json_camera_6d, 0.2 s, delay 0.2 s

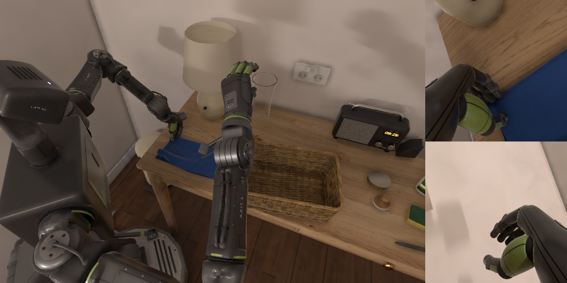R 92 -150 647, 56 -45 70, -47 -86 -19, 30, tips 15 24 124, 21 69 126, 4 70 125, -12 70 122, -27 72 109. L -168 -23 1160, -7 83 56, -40 49 -77, 24, tips 15 -27 124, 21 -66 125, 4 -67 125, -13 -67 121, -27 -69 109. Camera 863, -3 -68 -73
{"right": {"position": [0.092, -0.150, 0.647], "rotation": [-0.686, 0.221, 0.693, -0.468, -0.863, -0.188], "gripper": 0.030, "thumb": [0.015, 0.024, 0.124], "index": [0.021, 0.069, 0.126], "middle": [0.004, 0.070, 0.125], "ring": [-0.012, 0.070, 0.122], "little": [-0.027, 0.072, 0.109]}, "left": {"position": [-0.168, -0.023, 1.160], "rotation": [0.913, 0.279, -0.296, -0.401, 0.489, -0.775], "gripper": 0.024, "thumb": [0.015, -0.027, 0.124], "index": [0.021, -0.066, 0.125], "middle": [0.004, -0.067, 0.125], "ring": [-0.013, -0.067, 0.121], "little": [-0.027, -0.069, 0.109]}}

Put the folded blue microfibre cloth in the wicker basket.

{"right": {"position": [0.081, -0.128, 0.729], "rotation": [-0.885, 0.256, 0.388, -0.243, -0.966, 0.085], "gripper": 0.030, "thumb": [0.015, 0.024, 0.124], "index": [0.021, 0.070, 0.125], "middle": [0.004, 0.070, 0.125], "ring": [-0.012, 0.070, 0.122], "little": [-0.028, 0.072, 0.109]}, "left": {"position": [-0.168, -0.023, 1.161], "rotation": [0.913, 0.279, -0.296, -0.401, 0.488, -0.775], "gripper": 0.024, "thumb": [0.015, -0.027, 0.124], "index": [0.021, -0.066, 0.125], "middle": [0.004, -0.067, 0.125], "ring": [-0.013, -0.067, 0.121], "little": [-0.027, -0.069, 0.109]}}
